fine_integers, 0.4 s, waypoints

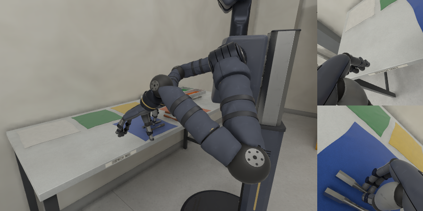R 440 45 832, 0 0 -100, 94 -33 0, 4, tips 15 38 125, 24 57 125, 7 57 126, -10 43 56, -22 42 51. L 350 357 916, 0 0 -100, -100 0 0, 96, tips 15 12 123, 21 -106 124, 4 -106 125, -13 -107 122, -28 -104 102. Base. Camera 32 875 1211, 39 -87 -29, -91 -41 0
43996,4500,83173,25600,18169,-3,352,1487,3827,12521,2378,5687,12522,670,5671,12626,-986,4286,5608,-2179,4185,5062,34964,35740,91584,22211,-22211,0,9600,1502,1198,12309,2112,-10566,12424,401,-10620,12530,-1256,-10691,12154,-2817,-10436,10223,0,0,0

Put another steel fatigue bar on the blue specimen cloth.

43875,4537,82615,25600,18181,13,0,1669,5859,11782,2199,4777,12183,565,4561,12108,-1009,4230,5581,-2132,4138,5139,34968,35711,91610,22213,-22214,0,9600,1502,1198,12309,2112,-10566,12424,401,-10620,12530,-1257,-10690,12154,-2817,-10436,10223,2,-1,0
